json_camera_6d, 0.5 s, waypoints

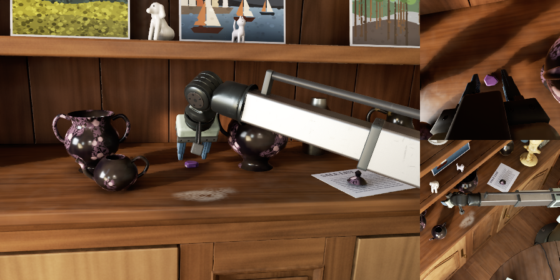R -45 32 926, -16 62 77, 98 -3 22, 50. Camera 297, 3 -97 -24
{"arm": {"position": [-0.045, 0.032, 0.926], "rotation": [-0.157, -0.787, 0.597, 0.975, -0.028, 0.219], "gripper": 0.050}}

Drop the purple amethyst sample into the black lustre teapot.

{"arm": {"position": [-0.046, 0.048, 0.928], "rotation": [-0.161, -0.788, 0.595, 0.974, -0.031, 0.223], "gripper": 0.023}}
